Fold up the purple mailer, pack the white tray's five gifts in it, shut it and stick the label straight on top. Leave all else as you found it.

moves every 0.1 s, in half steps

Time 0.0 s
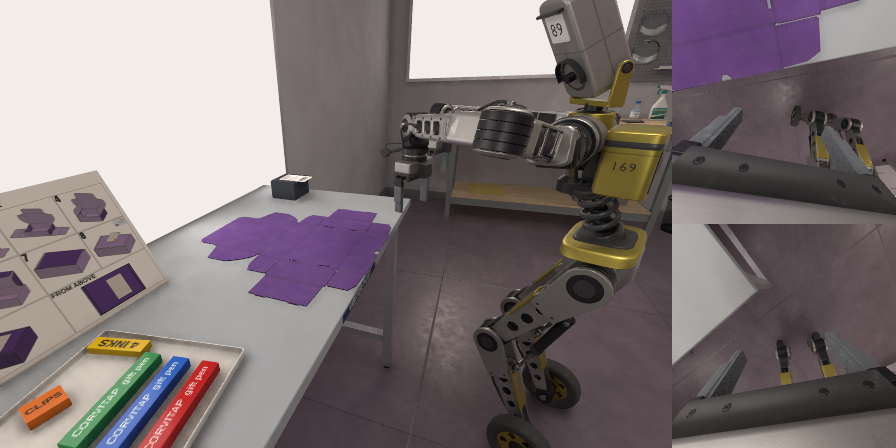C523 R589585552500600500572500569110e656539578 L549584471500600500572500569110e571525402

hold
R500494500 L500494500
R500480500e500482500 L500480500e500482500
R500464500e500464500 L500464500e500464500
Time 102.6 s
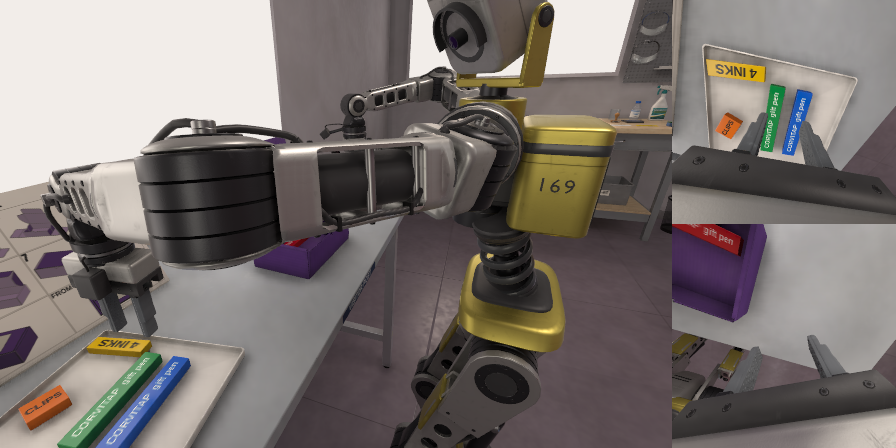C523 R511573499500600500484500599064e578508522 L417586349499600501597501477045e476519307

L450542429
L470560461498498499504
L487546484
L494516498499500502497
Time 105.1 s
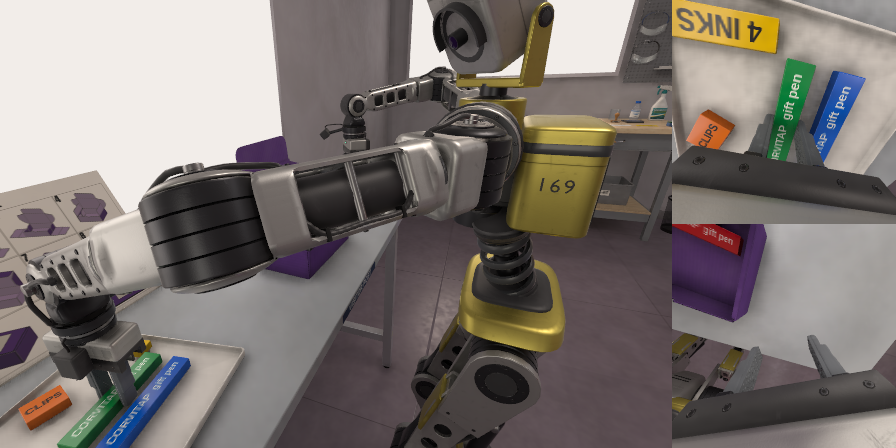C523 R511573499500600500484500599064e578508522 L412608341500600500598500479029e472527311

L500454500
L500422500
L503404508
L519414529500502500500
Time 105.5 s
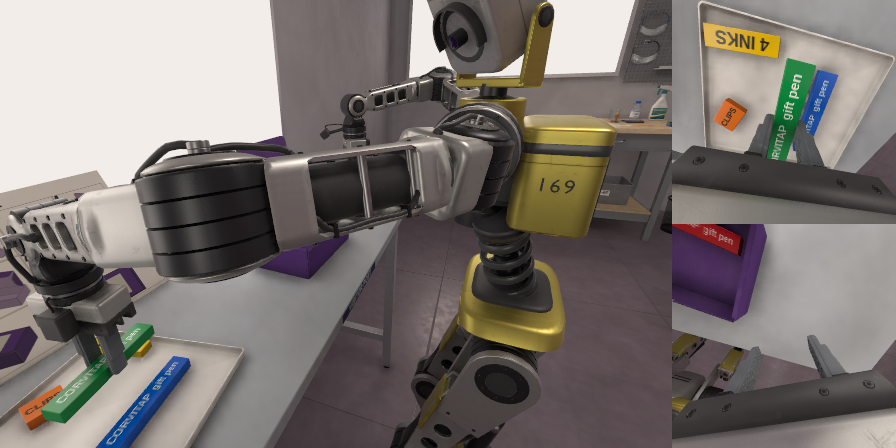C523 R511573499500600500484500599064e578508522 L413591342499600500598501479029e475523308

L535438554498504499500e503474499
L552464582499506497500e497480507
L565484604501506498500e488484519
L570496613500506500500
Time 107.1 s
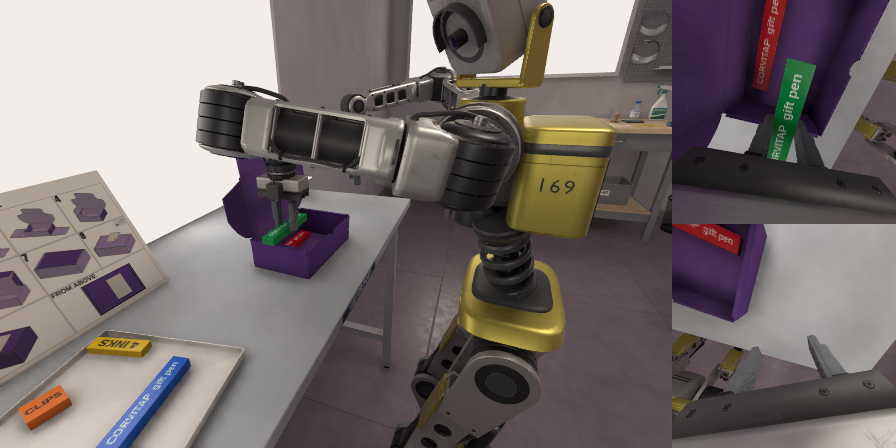C523 R511573499500600500484500599064e578508522 L467583439500600499592500460029e464513366

L542502619502506501500e533516614
L533502592500506500500e534514590
L521502562e527508558
L509502531503502499500
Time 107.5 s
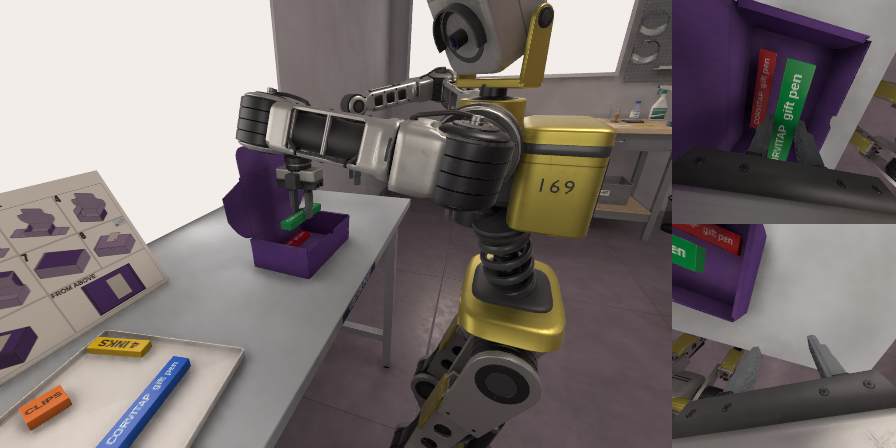C523 R511573499500600500484500599064e578508522 L474584457500600499590500457029e471516386

hold
hold
hold
L498512499
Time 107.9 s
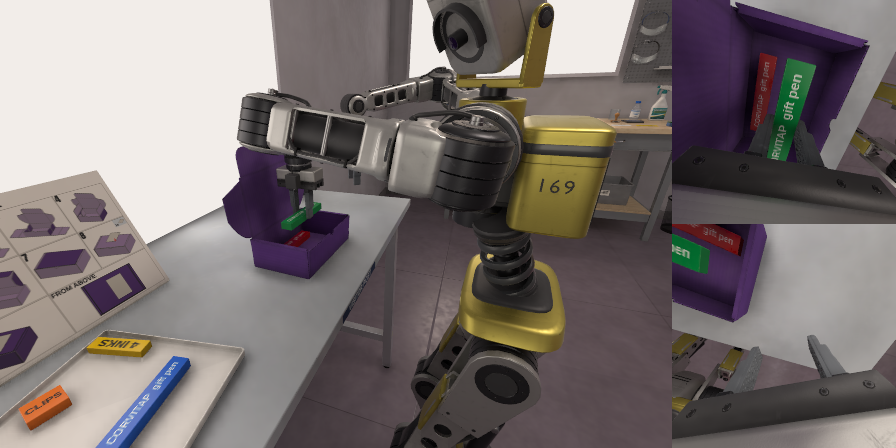C523 R511573499500600500484500599064e578508522 L474584458500600500590500457029e471516386

L498530499
L498552499
L499566502
L499574502
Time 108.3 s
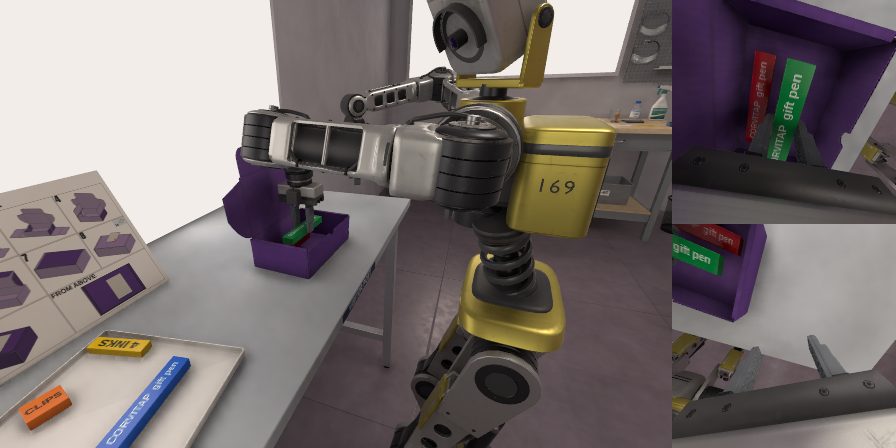C523 R511573499500600500484500599064e578508522 L474596458501600500590500457029e471522388

L499572502e506538513
L500556500e506526513
L500538500
L500522500
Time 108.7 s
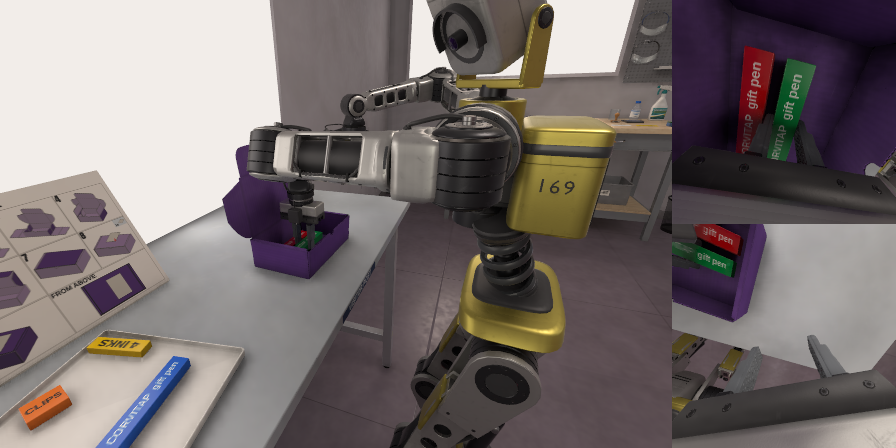C523 R511573499500600500484500599064e578508522 L473608458500600500590500457029e472529389

L500512500499500502514
L500506500500500500509
L500502500
L500500500500498500500
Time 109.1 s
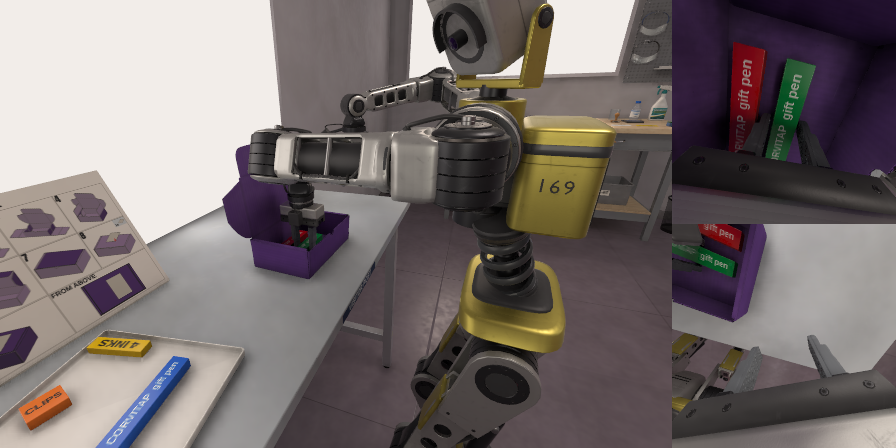C523 R511573499500600500484500599064e578508522 L473609458500600500590500457038e472530390

hold
hold
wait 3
L500480500
L500454500
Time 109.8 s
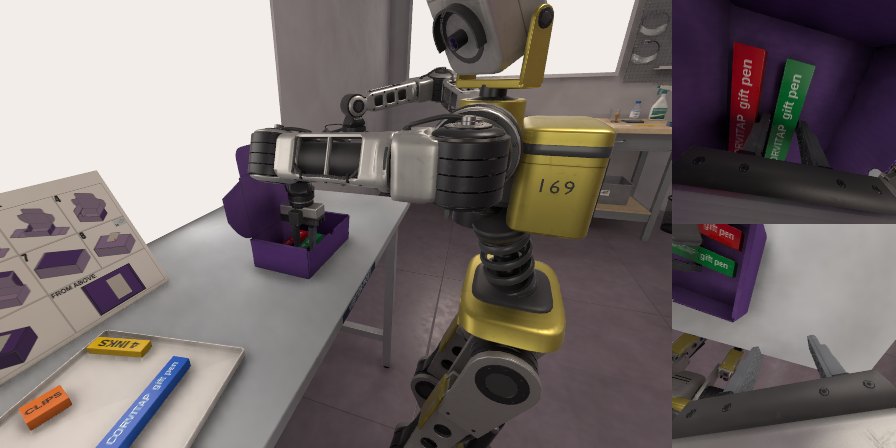C523 R511573499500600500484500599064e578508522 L474607458500600500590500457038e472529390

L498422499
L498404495e493444484
L488414470e484444464
L475442437500498500505e473458438
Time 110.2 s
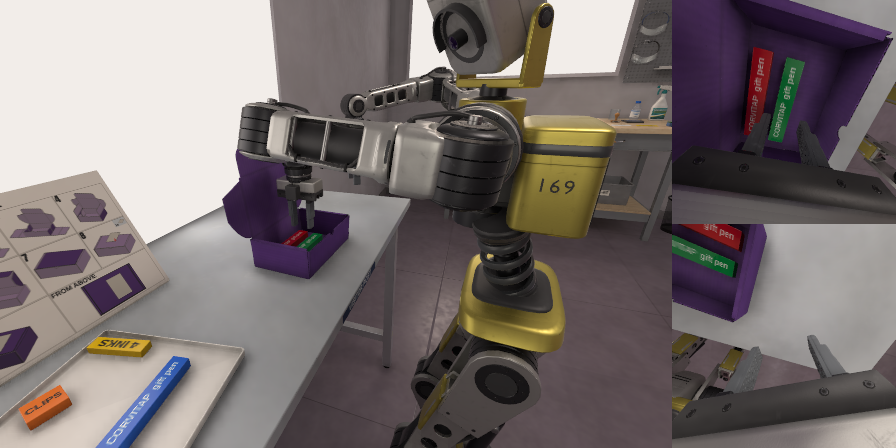C523 R511573499500600500484500599064e578508522 L472589455500600500590500457038e470518385

L461472406500494500500e465472407
L452492385500492500500e466484388
L449500375498494499500e473492380
L448500373498494499500e484494380
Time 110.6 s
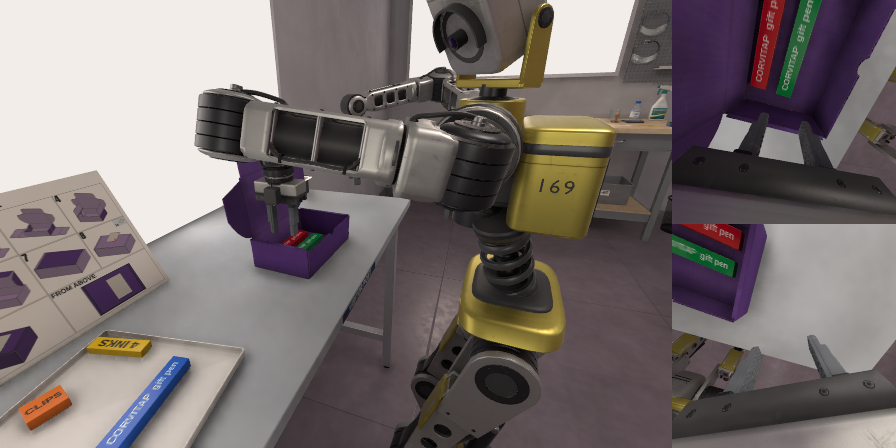C523 R511573499500600500484500599064e578508522 L463585432499600500592501462043e463514361

L448502373498492499500e495496380
L450502374499492497500e505502382
L449500375500494500500e515506384
L449502375500494500505e524510389
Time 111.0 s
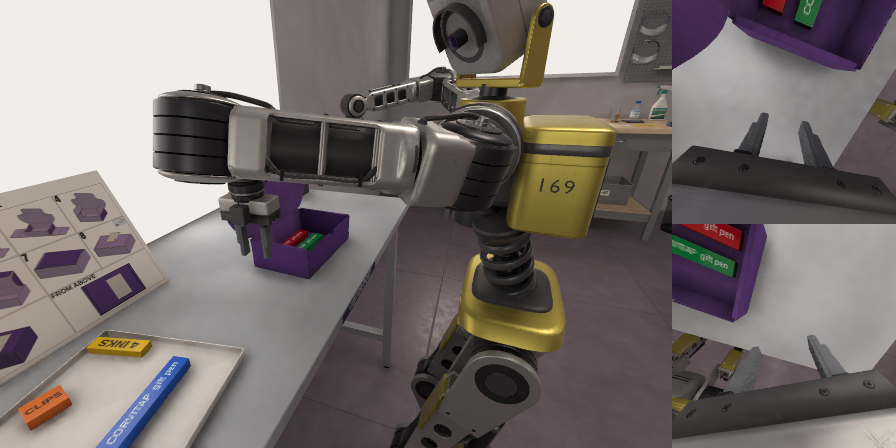C523 R511573499500600500484500599064e578508522 L452585404500600501594500467043e464514335

L449500375498494499500e531508396
L450500374498492499500e537512403
L449500375498492499500e543512410
L449502375498492499500e545512421
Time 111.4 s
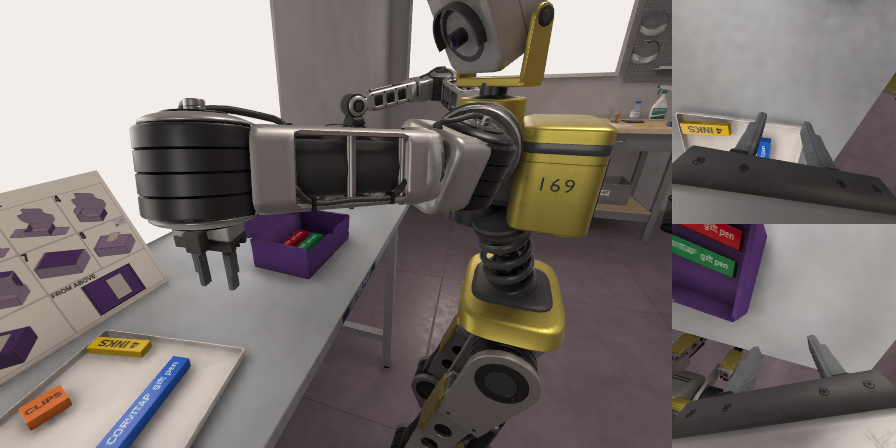C523 R511573499500600500484500599064e578508522 L441585377500600501596500472048e472517313

L449500375500494500500
L451500378499494502500
L452504381497494501500
L456514391498494499500
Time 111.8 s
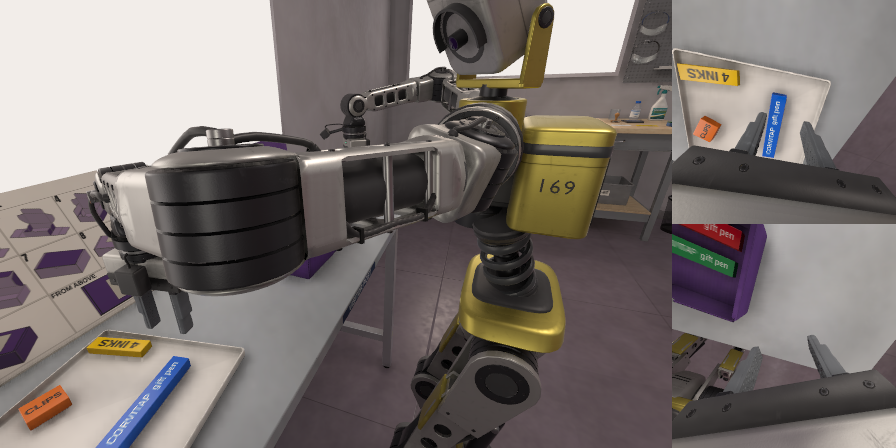C523 R511573499500600500484500599064e578508522 L430586350500600500597500476048e481520300

L468540423500494500500
L482558457
L492542482
L498514495
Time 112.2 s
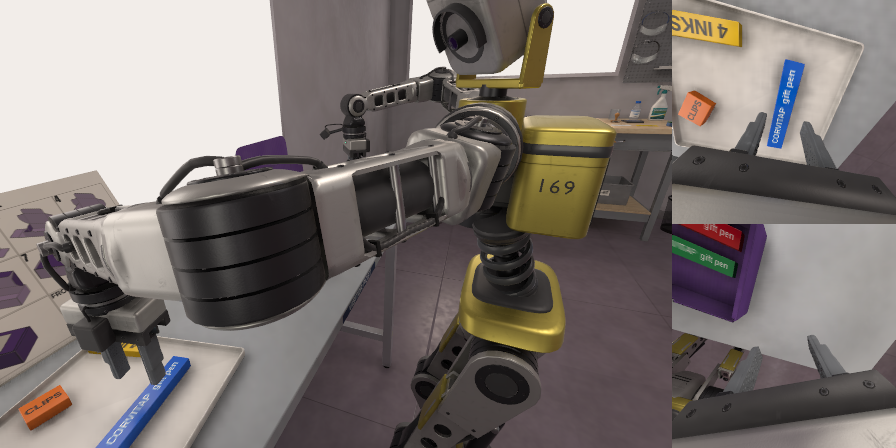C523 R511573499500600500484500599064e578508522 L426595338500600500598500479048e483524298

hold
hold
hold
hold
L500526500500500500494e493498508
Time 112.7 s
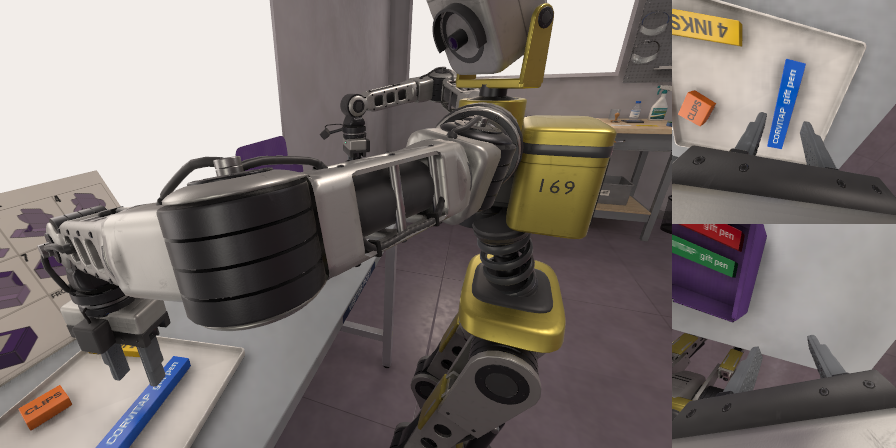C523 R511573499500600500484500599064e578508522 L426595338500600500598500479048e483524298

L500550500
L500558500
L500554500
L500536500
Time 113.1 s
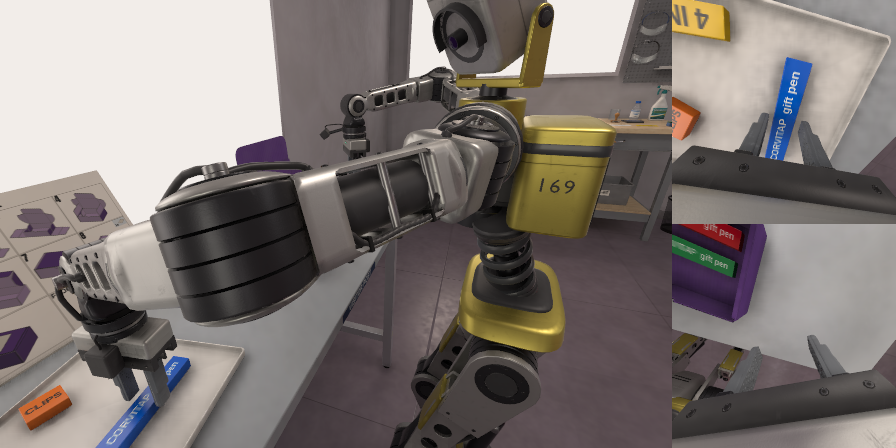C523 R511573499500600500484500599064e578508522 L426606338500600500598500479042e481525300

L500516500
L500504500
hold
L500500500500500500479
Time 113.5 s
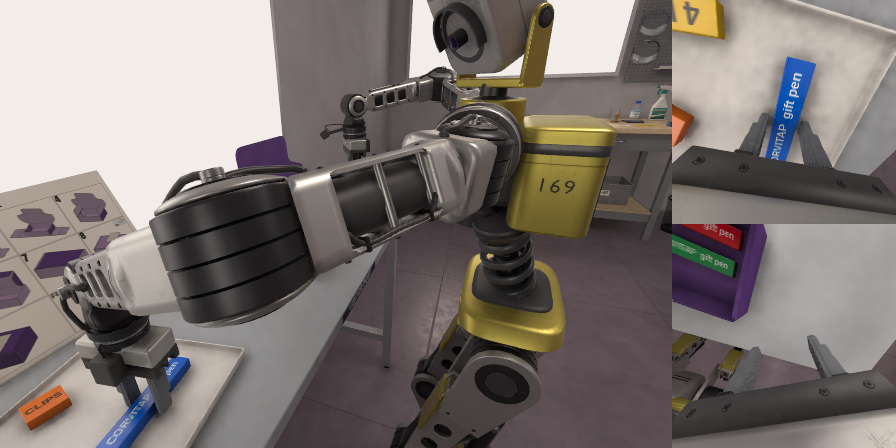C523 R511573499500600500484500599064e578508522 L426608338500600500598500479042e480526301

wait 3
L500500500
hold
hold
L500480500
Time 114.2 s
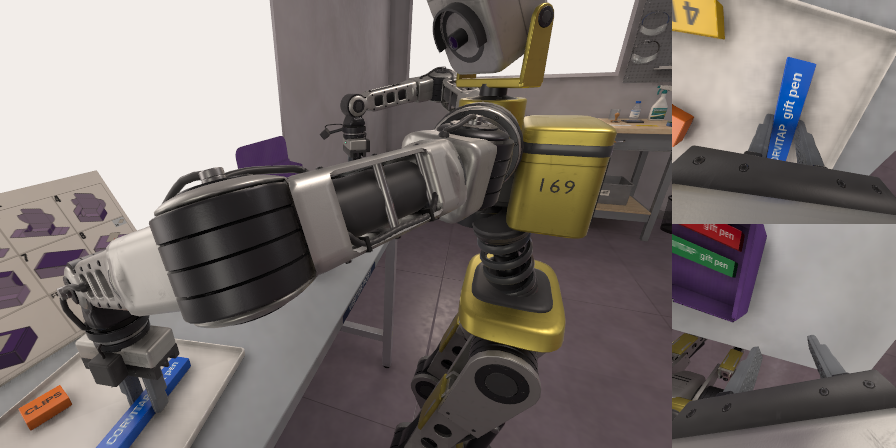C523 R511573499500600500484500599064e578508522 L426608338500600500598500479029e480526301

L500456500
L500426500
L504406506
L515414527
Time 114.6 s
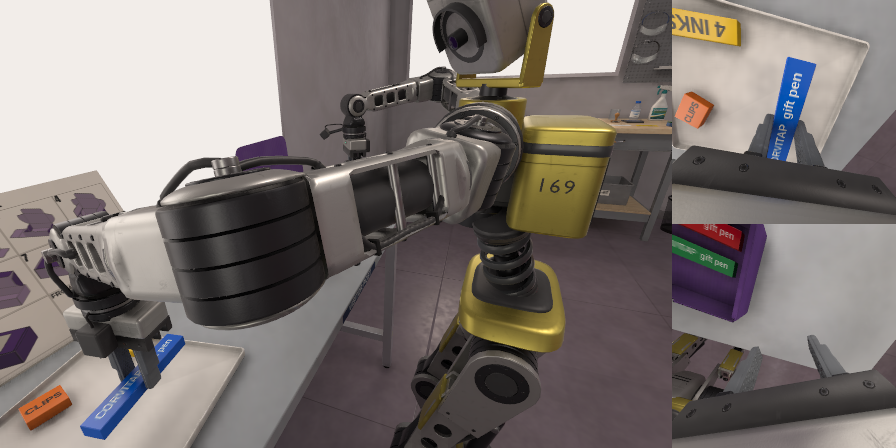C523 R511573499500600500484500599064e578508522 L426594339500600500598501479029e483523298

L527436553498504499500e495480507
L540466584498506499500e485480518
L551486606500506500500e473484530
L559498615501506498500e464486544
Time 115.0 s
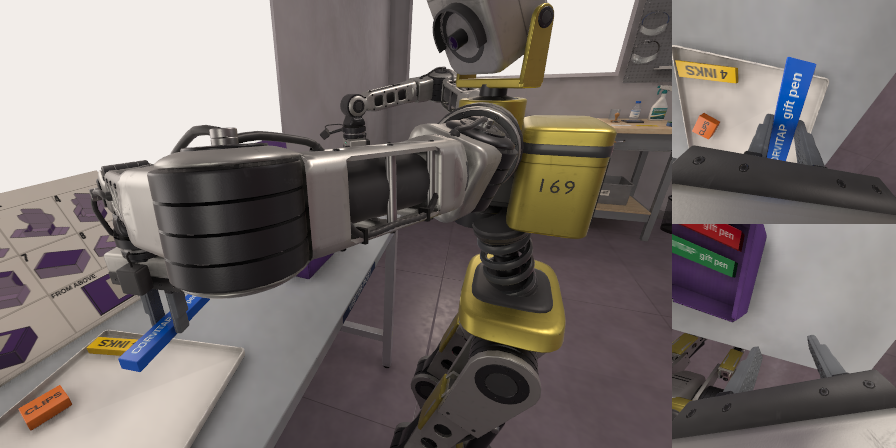C523 R511573499500600500484500599064e578508522 L434585355499600500597501476029e480519301

L560500617501506498500e461482551
L560500617500508500500e459480561
L560498617502508501500
L559498619503506499500
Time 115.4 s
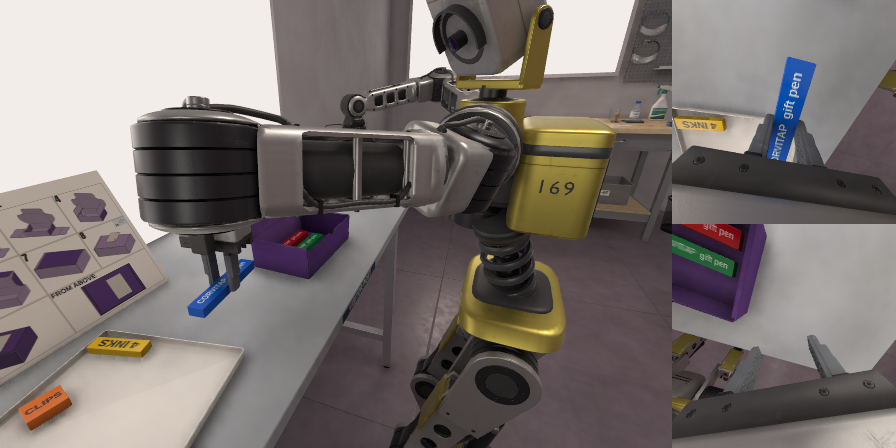C523 R511573499500600500484500599064e578508522 L447585381499600500596501470029e471516315

L559498619501506498500
L560498617500508500500e465484607
L560498617502508501500e474484612
L560498617502506501500e482492613
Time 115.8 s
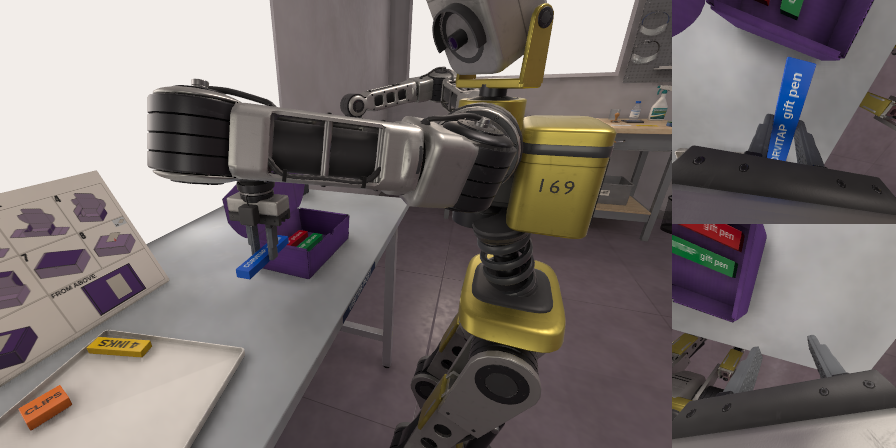C523 R511573499500600500484500599064e578508522 L460584407500600500594500465029e464512337

L560500617501506498500e491500619
L560500617501508498500e501502620
L560498617502508501500e511504620
L560498616502506501500e522504616
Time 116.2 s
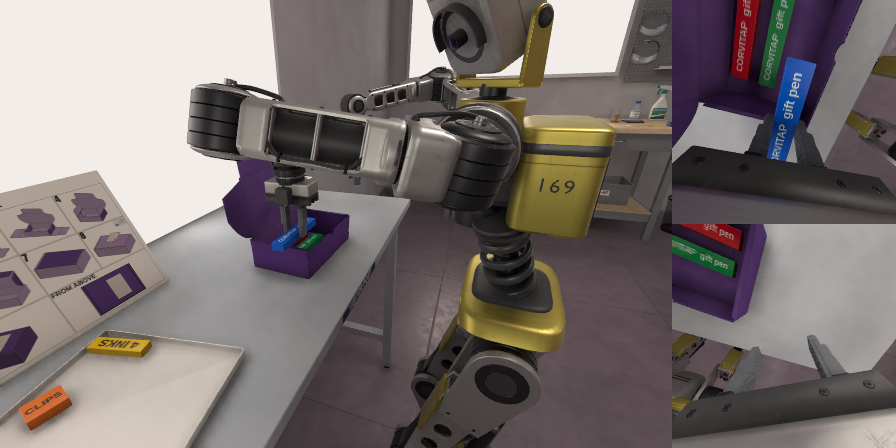C523 R511573499500600500484500599064e578508522 L472584430500600499592499461029e463513364

L556498612502506501500e530506610
L543498588502506501500e530506584
L530498556
L511500526
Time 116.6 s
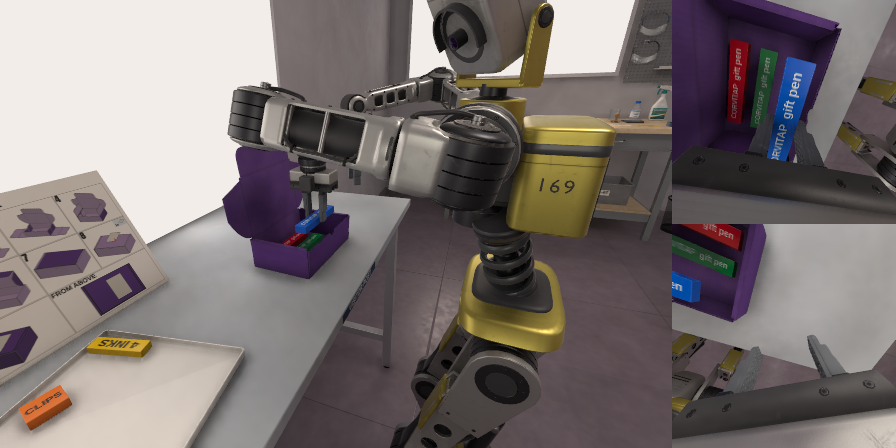C523 R511573499500600500484500599064e578508522 L483584452500600500590500457029e469514383

L502500507
hold
hold
L498512499
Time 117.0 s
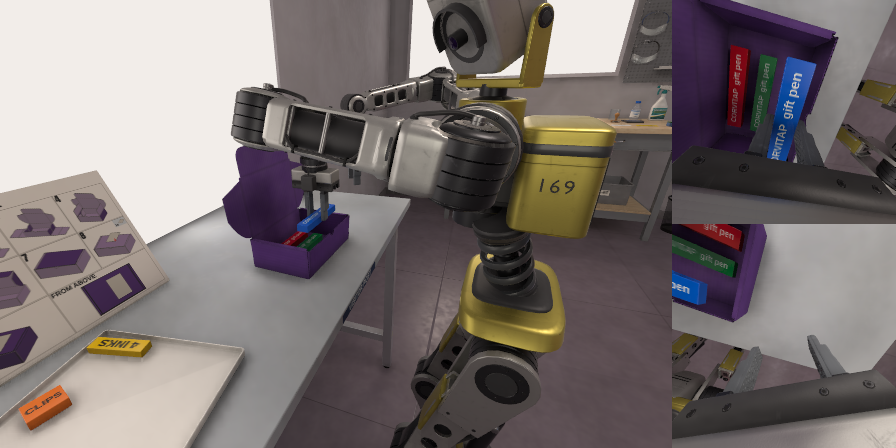C523 R511573499500600500484500599064e578508522 L484584453500600500590500457029e470514384

L498530499
L500552500
L500568500
L500574500e503536514
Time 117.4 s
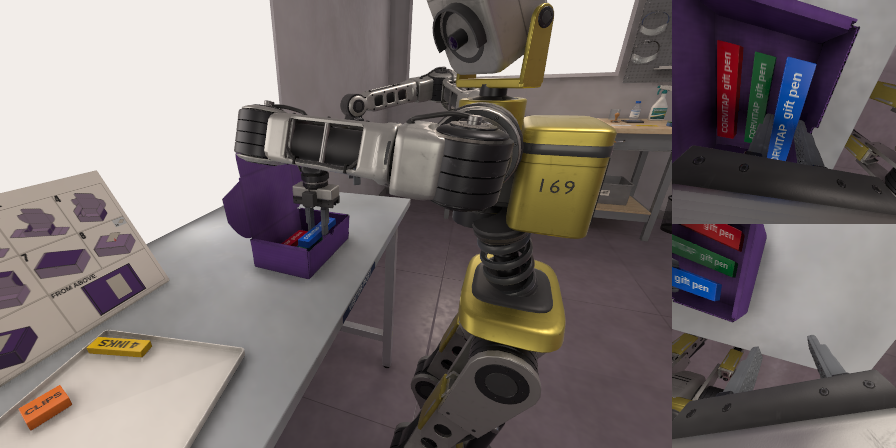C523 R511573499500600500484500599064e578508522 L484597453500600500590500457029e470520385

L498572499
L500556500
L500538500
L500522500
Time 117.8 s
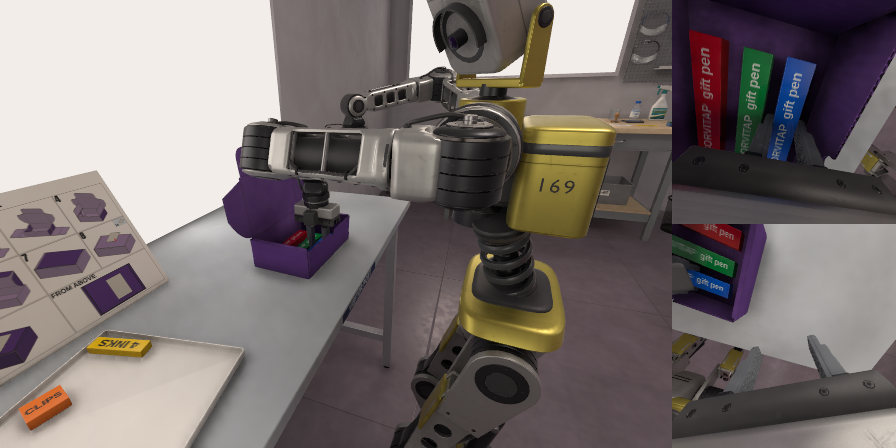C523 R511573499500600500484500599064e578508522 L483608453500600500590500457029e470527387

L500512500500500500515
L500506500500500500509
hold
hold
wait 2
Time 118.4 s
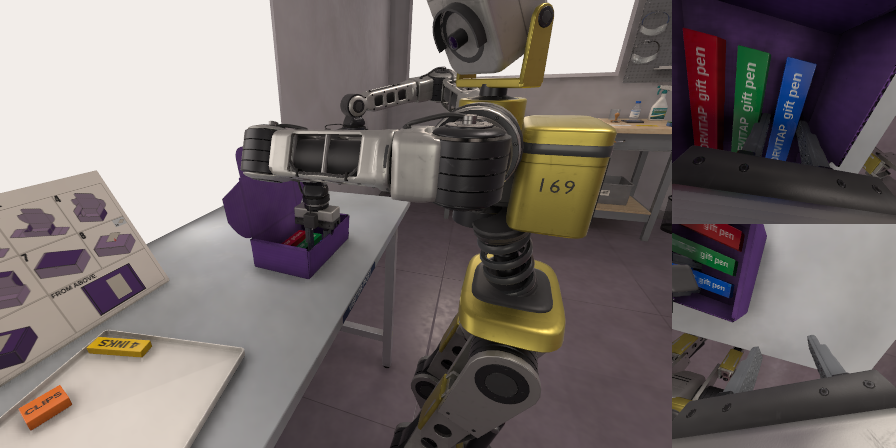C523 R511573499500600500484500599064e578508522 L484609453500600500590500457038e470528387

L501478498
L500450500
L500418500e497452492
L496400494500498500505e496438483
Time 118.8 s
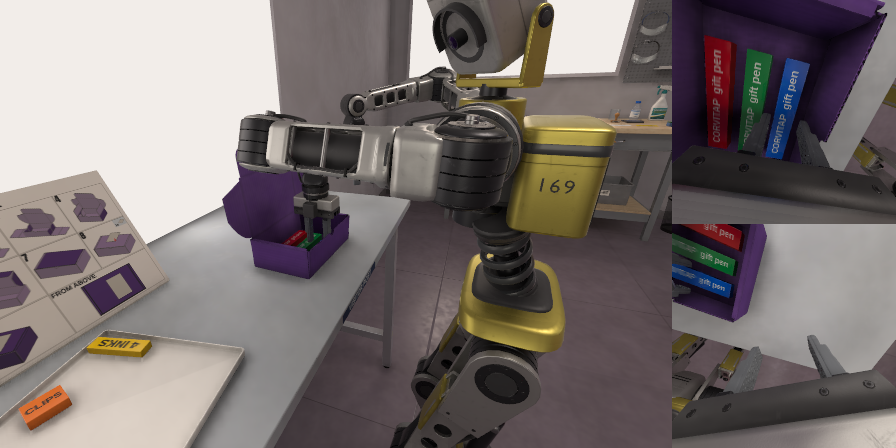C523 R511573499500600500484500599064e578508522 L483599453500600500590500457038e470522385

L477414470503490499500
L455444438504482500500
L434470410507472498500
L423488395510466497503e472486373
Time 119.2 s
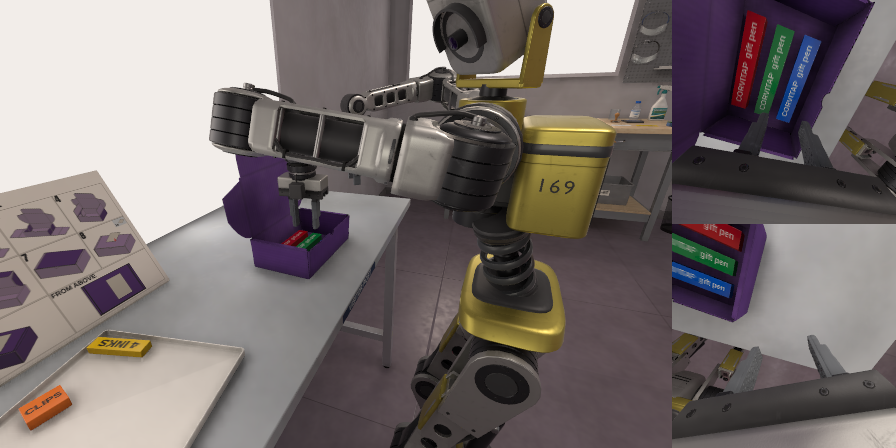C523 R511573499500600500484500599064e578508522 L475585441500600504595502470043e464514369

L420496390510464497500
L420496390509464499503
L418496389509464499500
L418496389509464499504e517510378
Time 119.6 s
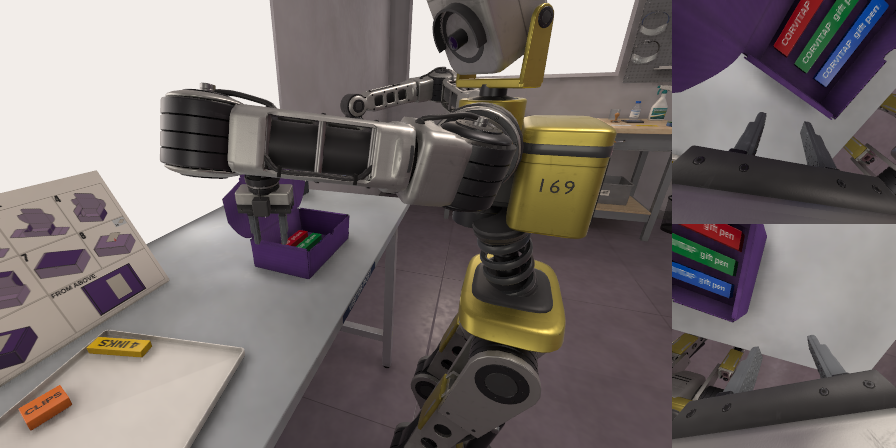C523 R511573499500600500484500599064e578508522 L457584417499599512600502497049e463514340

L416496390509464499500e526510388
L415496392509464499503e532512401
L413498393508464501500e536510413
L410500394509464504503
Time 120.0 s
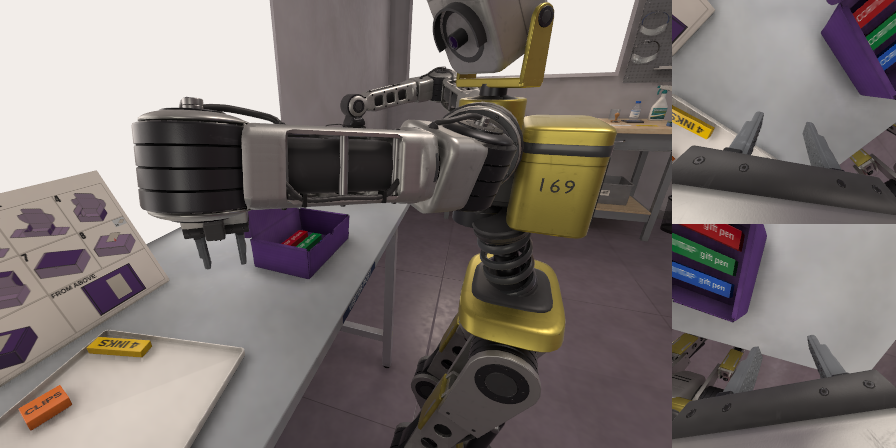C523 R511573499500600500484500599064e578508522 L438583393495598519597500524056e470516317

L407502397509464505500
L404504399509464505504
L404504399509464505500
L404504399509462505503e514504480
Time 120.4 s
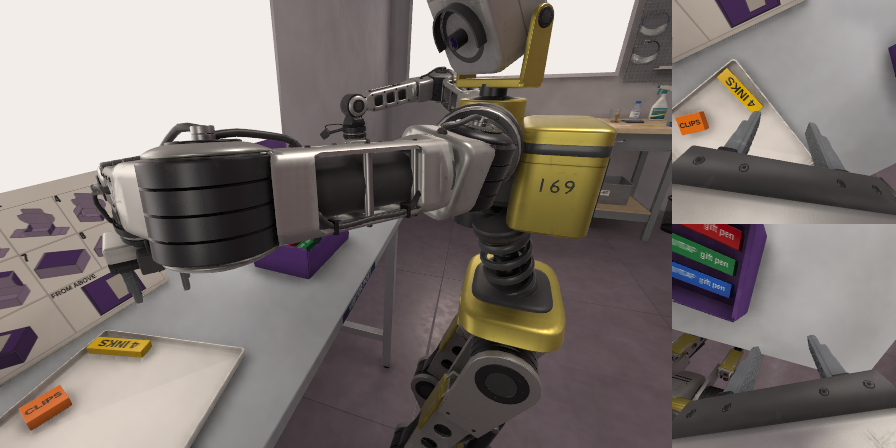C523 R511573499500600500484500599064e578508522 L418584370486596523587501550063e476521307

L402504398508462507500
L402502400508464507503
L407508402507464505500
L412516410506466507500
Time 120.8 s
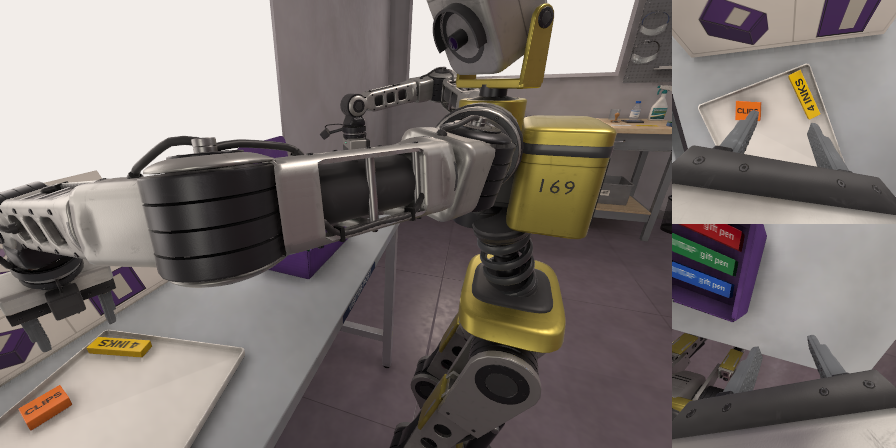C523 R511573499500600500484500599064e578508522 L397585348475594524570500572069e476522306

L437542435504476506500
L464560465503486503500
L485544488
L496516499499498502504
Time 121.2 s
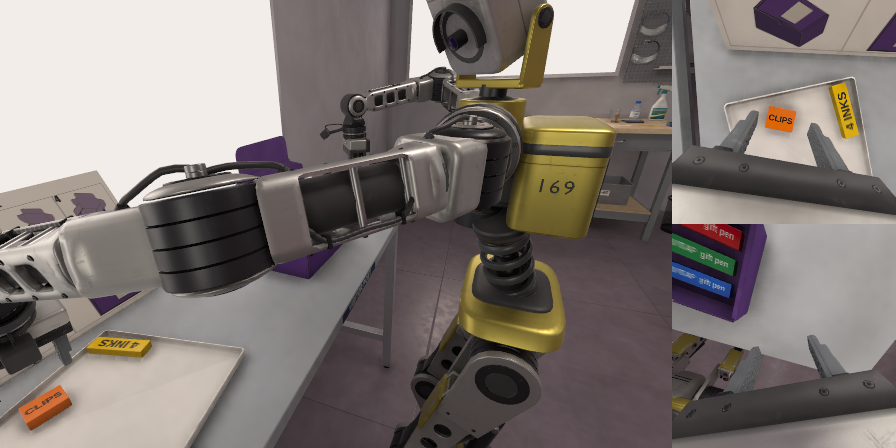C523 R510573499500600500484500599064e578508522 L388594338471593523560500580069e473527311

L499502502499500502500
L500500500500500500497
hold
hold
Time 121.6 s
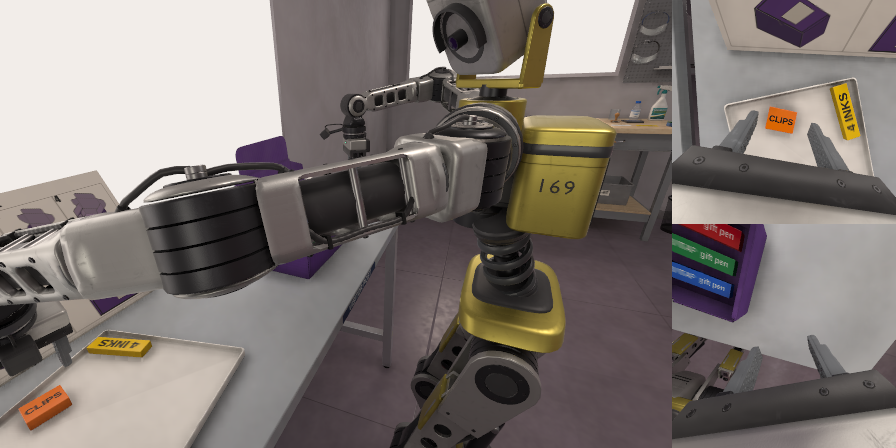C523 R511573499500600500484500599064e578508522 L387594338470593523560500580069e473528311

hold
L500526500500500500492
L501550498e491514512
L499560497
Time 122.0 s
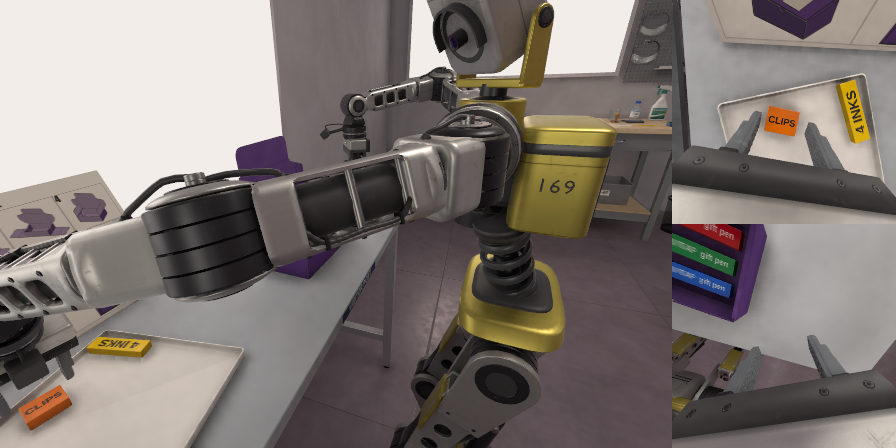C523 R511573499500600500484500599064e578508522 L387601338470593522560500580061e472529312

L498554499
L502536501
L500516500
hold
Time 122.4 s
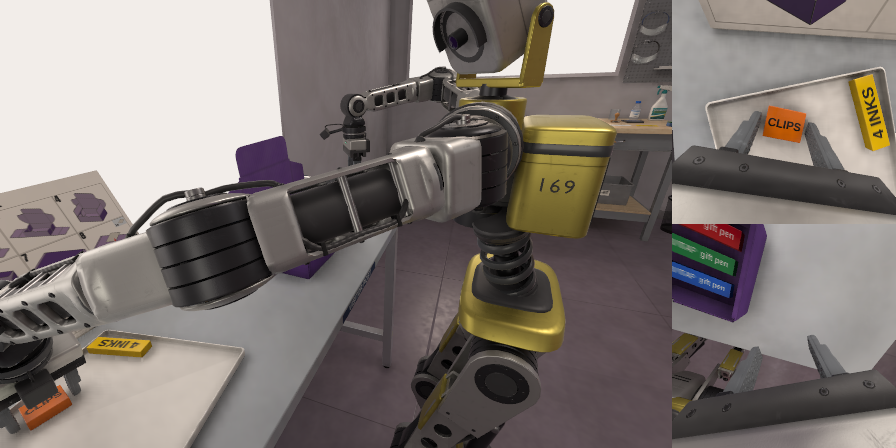C523 R511573499500600500484500599064e578508522 L387608338470593522560500580061e471533314

hold
hold
L500498500500500500479
hold
hold
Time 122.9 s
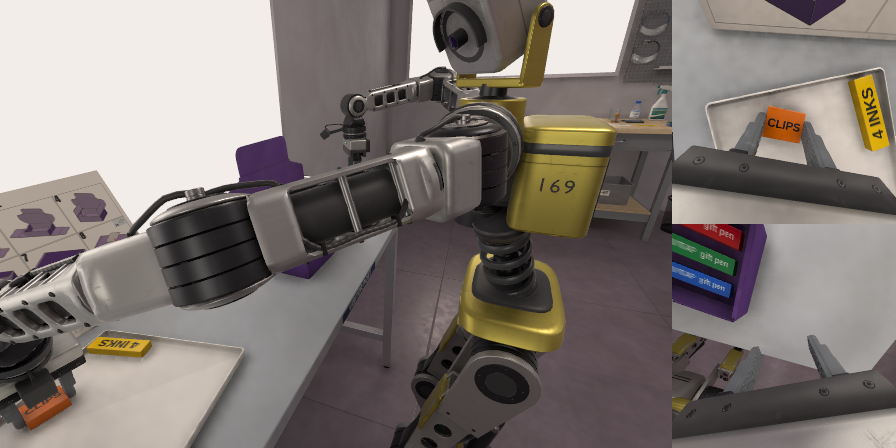C523 R511573499500600500484500599064e578508522 L387608338470593522560500580048e471533314

hold
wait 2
L500480500500500500490
L500456500
L502426501
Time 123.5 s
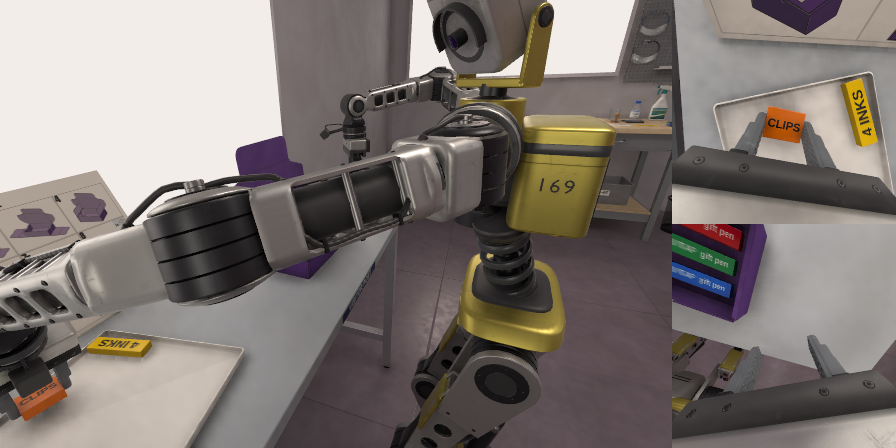C523 R511573499500600500484500599064e578508522 L387601338470593522560500580048e472531313

L507406505
L520414525
L537438549500498500500e516466476
L555468575500496500500e518474477
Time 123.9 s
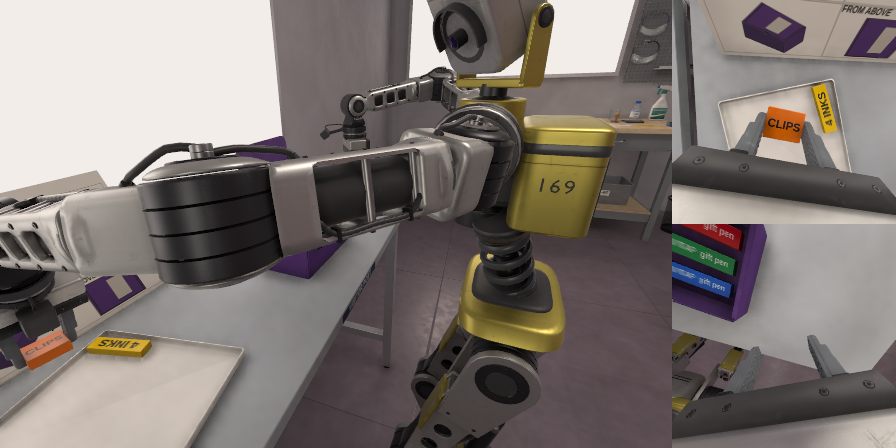C523 R511573499500600500484500599064e578508522 L393585345469593522559500581048e475523307

L571488594500496500500e513482484
L580498604501496498500
L581498606501494498500
L580500608501494498500
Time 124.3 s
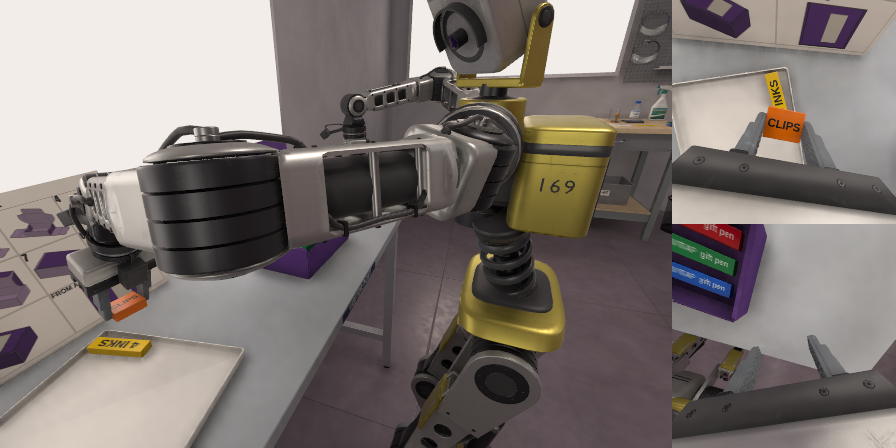C523 R511573499500600500484500599064e578508522 L410584368469593521556500583048e477520305

L579500608500496500500
L579500606500496500500e473486541
L579498606501494498500e469482552
L581500606501494498500e467482562
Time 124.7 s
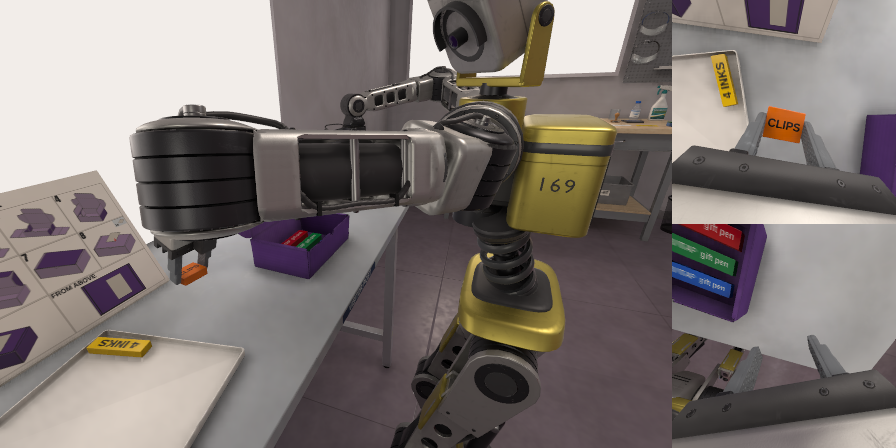C523 R511573499500600500484500599064e578507522 L428584391468593520553500585048e472517313

L581500606500496500500e466482577
L579500606500496500500
L579498606502494501500
L581500606501494498500
